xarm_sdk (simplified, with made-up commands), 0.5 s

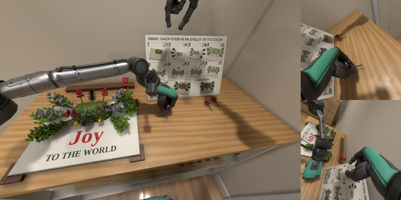R 593 -163 1125, 3 9 -100, 35 93 10, 12, tips 15 28 125, 15 65 126, 6 44 74, -10 40 66, -21 39 59. L 470 -144 842, -12 -4 -99, -8 100 -3, 0, tips 15 -37 124, 17 -52 125, 6 -44 69, -10 -41 61, -22 -40 55. Base. Head -10 28. Camera 212 -16 1167, 70 -15 -69, -17 -98 5
right.set_servo_cartesian([592.6, -163.2, 1124.7, 174.5, -0.1, 159.3])
right.set_gripper_position(103)
right.move_thumb(15.0, 27.8, 124.6)
right.move_index(15.4, 65.3, 125.6)
right.move_middle(6.3, 43.6, 74.1)
right.move_ring(-10.1, 40.2, 65.7)
right.move_little(-21.5, 39.5, 59.3)
left.set_servo_cartesian([470.4, -144.2, 841.7, -178.2, -7.1, -175.8])
left.set_gripper_position(0)
left.move_thumb(15.0, -36.9, 123.9)
left.move_index(16.6, -52.1, 125.0)
left.move_middle(6.3, -43.6, 68.5)
left.move_ring(-9.6, -41.5, 60.8)
left.move_little(-21.7, -40.4, 55.3)
base.move(0.0, 0.0, 0.0)
head.move(-10.0, 28.0)

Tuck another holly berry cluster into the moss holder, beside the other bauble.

right.set_servo_cartesian([592.4, -163.5, 1124.1, 174.5, -0.1, 159.3])
right.set_gripper_position(101)
right.move_thumb(15.0, 27.9, 124.6)
right.move_index(15.1, 65.7, 125.6)
right.move_middle(6.2, 43.7, 74.2)
right.move_ring(-10.2, 40.2, 65.5)
right.move_little(-21.1, 39.4, 58.9)
left.set_servo_cartesian([470.2, -144.2, 854.4, -178.3, -7.2, -175.9])
left.set_gripper_position(5)
left.move_thumb(15.9, -39.9, 123.1)
left.move_index(16.9, -48.4, 123.6)
left.move_middle(6.3, -43.6, 68.8)
left.move_ring(-9.6, -41.7, 60.6)
left.move_little(-21.3, -39.9, 55.6)
base.move(0.1, 0.2, 0.0)
head.move(-9.8, 28.0)
